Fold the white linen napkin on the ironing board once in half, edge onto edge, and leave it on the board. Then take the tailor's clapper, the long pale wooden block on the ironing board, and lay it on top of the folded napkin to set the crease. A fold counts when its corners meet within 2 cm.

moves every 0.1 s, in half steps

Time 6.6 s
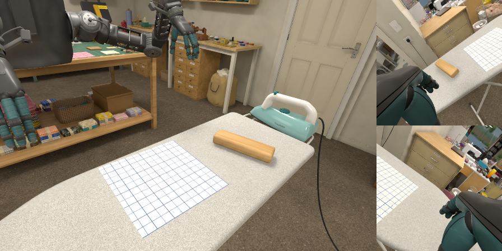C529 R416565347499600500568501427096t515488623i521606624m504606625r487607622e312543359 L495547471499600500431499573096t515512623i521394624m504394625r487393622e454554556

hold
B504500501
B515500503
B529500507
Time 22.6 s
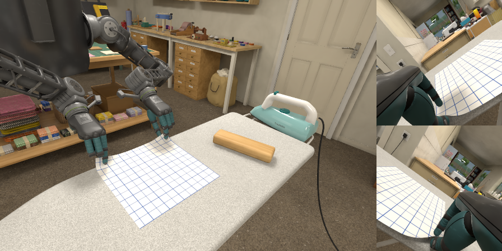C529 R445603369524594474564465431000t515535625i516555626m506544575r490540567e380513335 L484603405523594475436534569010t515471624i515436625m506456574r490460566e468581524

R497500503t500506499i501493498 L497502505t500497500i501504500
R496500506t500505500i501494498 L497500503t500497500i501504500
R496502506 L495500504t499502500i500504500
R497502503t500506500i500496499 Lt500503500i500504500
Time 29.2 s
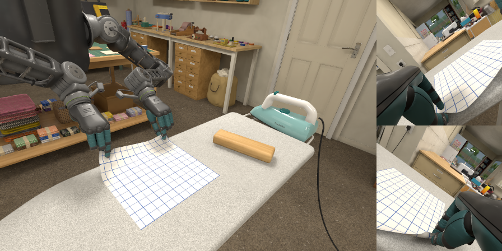C529 R448595366515597484567478429000t515541625i519552626m506545563r490544555e373506332 L483603405523594475436535569001t515466624i516444626m506456574r490459566e468582524

L495502504t500496500i501506500
L497502505t500496500
L497502505t500495500i500503499
Lt500495500i500503499
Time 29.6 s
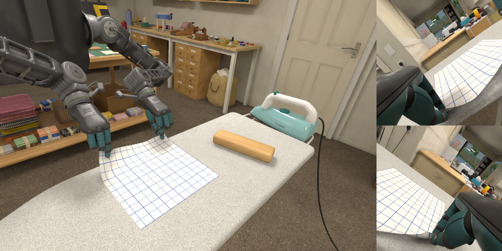C529 R448595366515597484567478429000t515541625i519552626m506545563r490544555e373506332 L482603406523594475436534569000t515462625i517448626m506456574r490459566e468581525

Lt500495500i501505499
Lt500494500i501505499
Lt500493499
Lt500494498
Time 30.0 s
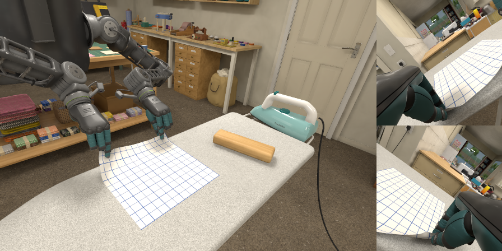C529 R448595366515597484567478429000t515541625i519552626m506545563r490544555e373506332 L482603406523594475436534569000t515460626i517447626m506456574r490459566e468581525

Lt501490496i501510496m500500498r500500499
Lt501485494i502515494m500500497r500500497
Lt502484494m500500497
Lm500500497r500500497
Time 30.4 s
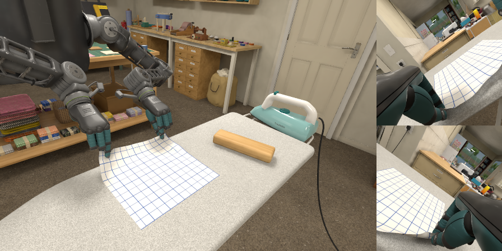C529 R448595366515597484567478429000t515541625i519552626m506545563r490544555e373506332 L482603406524594475436535569000t514460625i516448626m506456571r490459563e468581525

Lm500500497r500500497
Lm500500497
Lm500500497r500500497
Lm500500497
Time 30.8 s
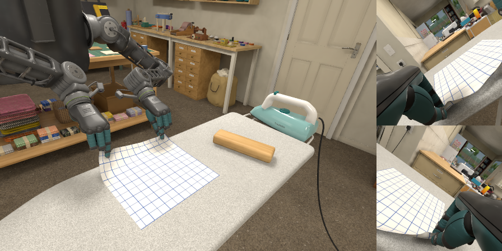C529 R448595366515597484567478429000t515541625i519552626m506545563r490544555e373506332 L482603406523594475436534569000t515459625i516447626m506456567r490459559e468581525

Lt501486495m500500497r500499497
Lm500500497
Lm500499498
Lm500499498r499499499
hold
Lr500499499
hold
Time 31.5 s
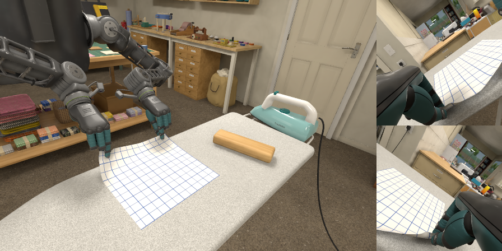C529 R448595366515597484567478429000t515541625i519552626m506545563r490544555e373506332 L482603406523594475436534569000t515459625i516447626m506455563r490457556e468581525

hold
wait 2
L503494497503502501500
L506486494504502505500
L511478488506500506500
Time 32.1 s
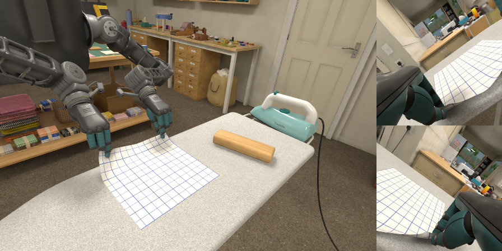C529 R448595366515597484567478429000t515541625i519552626m506545563r490544555e373506332 L483602405521595476436532570000t515459624i516447626m506455563r490457556e469581524

L514472485509498508500
L519468481510500509500
R501498497503500501500 L520466478512500511500
R511484488506500504500 L524466477512500511500
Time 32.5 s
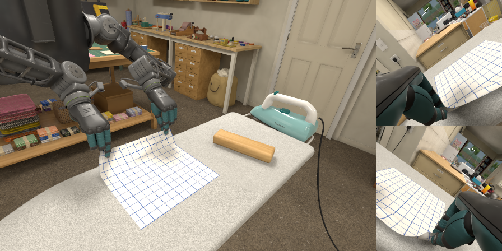C529 R448594365514598485567479429000t515541625i519552626m506545563r490544555e373506332 L487595401515598485434521572000t515459625i516448626m506455563r490457556e474581514

R521468476510500509500 L525464473512500511500
R535454461513500513500 L535456461513500513500
R547450450515500514500 L547450450515500514500e536478407
R556456441516500516500 L554454442516498516500
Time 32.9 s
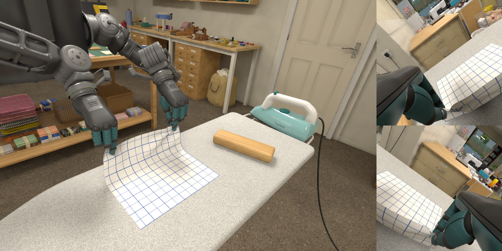C529 R456585357505600494568493427000t515541625i519552626m506545563r490544555e368503330 L495586392505600495432507573000t515459625i516448626m506455563r490457556e480579498

R558468436518498515500 L559466438516498516500
R560486435518498515500 L560488435516500516500
R560506433515500514500 L560508435516500516500
R559526438515500514500 L559526438516500516500
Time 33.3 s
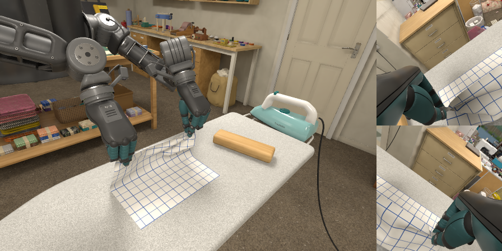C529 R467583344495600506568508427000t515541625i519552626m506545563r490544555e370506331 L505584380494600506432492573000t515459625i517448626m506455563r490457556e484573477

R554542442516500516500 L557540443515498514500
R552554447515498514500 L552554447515498514500
R546560449515498514500 L548560450515500514500
R540558455515500514500 L541558454515500514500
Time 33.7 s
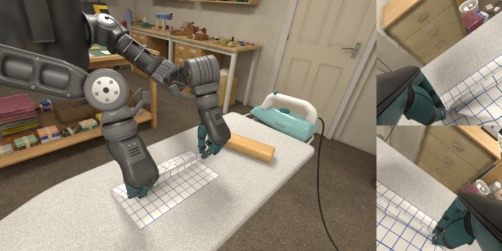C529 R479595332481596520566527430000t514541625i519552626m506545563r490544555e381519334 L517595368481596520434472570000t513459624i517449625m506455563r490457556e482566460

R534552463515500514500 L535552461513500513500
R526544472513500513500 L528542471512498511500
R518532479510500509500t503514495 L521532480511498509500
R509518489506500504500 L511518490506500504500
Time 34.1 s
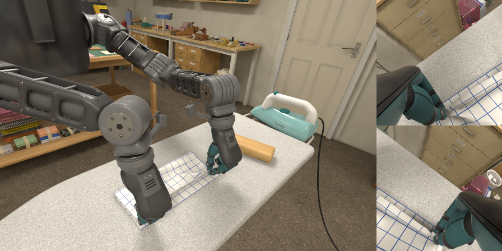C529 R484603327473592529564539434000t512543624i519551626m506545563r490544555e392531343 L522603362472592529437460567000t513459624i517449625m506455563r490457556e478558445

hold
hold
R500500500498500501500
hold
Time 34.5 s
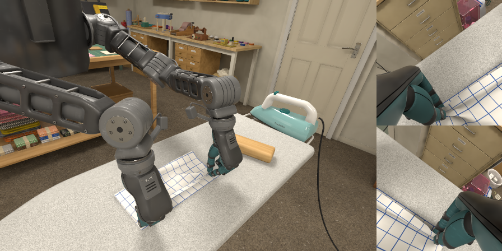C529 R484603327473592529564539434000t512543624i519551626m506545563r490544555e393532344 L522604363473592528437461567000t513459624i517449625m506455563r490457556e478557444

hold
hold
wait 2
R501498497t504511496i500488495 Lt503488496i502512496
Rt502491502i497508502m500499503r500498503 Lt502505501i500494501m500501503r500501503
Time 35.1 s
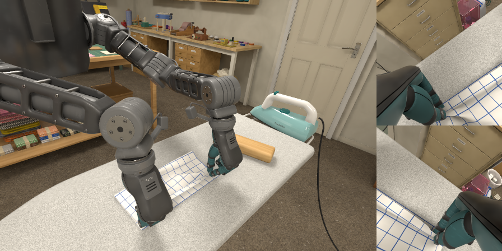C529 R484603326473592528564539434000t512543624i518551626m506545563r490543556e393532345 L522604363473592528437461567000t513459625i517449625m506455563r490457556e478557445

R502498499496500495500t502462502i496538502m500498507r500499505 L499500498t502531503i498468503m500500507r500503506
R502498499490500491500t504447499i498550499m500500507r500498507 L501500497t502544500i499458501m500501510r500503507
R503496497485500486500t502457496i500544495m500500506r500499506 L501498497496500495500t500537498i499464498m500500508r500501506
R503504495482500483500i500539491m500500502r500499505 L502504499490500491500i500466495m500501504r500500505
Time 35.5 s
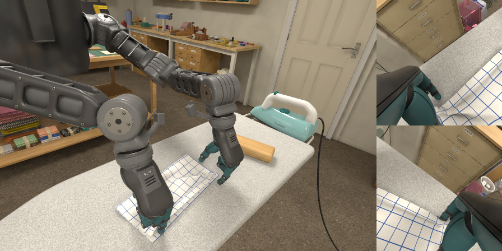C529 R485602325481596520566528431063t515492624i516595627m506544571r490541564e390529341 L523602361476593526436464568050t515501625i515416627m506456573r490460564e478557445

R501504496481502481500i500529490m500500504r500499503 L501508502487500486500i500471494m500500502
R504498494478502480500i501520491 L503508501484498484500i500475494
R508490493478500478500i500505498m500500502 L503506497481500481500i500484495
R508486493478498480500i500494503 L506498494478500480500i500495498
